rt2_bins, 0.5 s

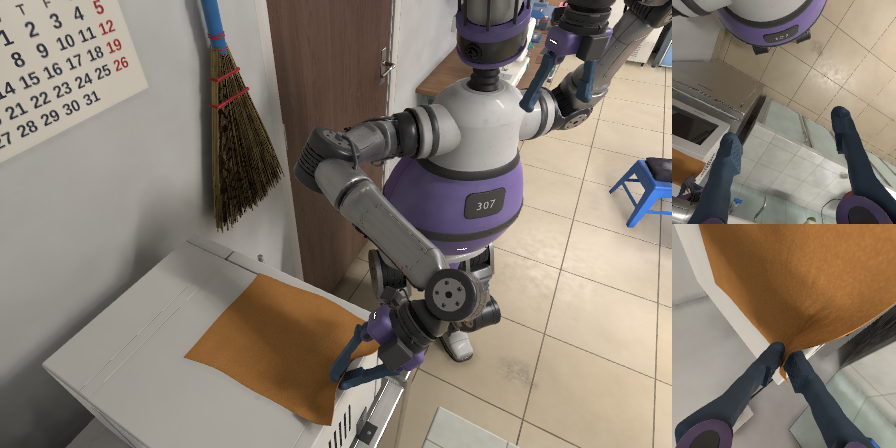R 592 -506 1154, 0 -77 -64, 54 54 -64, 2. L 307 -28 1382, 0 0 -100, 0 100 0, 100. Camera 877 -572 1738, -71 16 -69, 25 97 -3

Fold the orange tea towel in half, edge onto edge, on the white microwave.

0 127 127 129 130 127 128 255 128 128 128 128 128 128 0
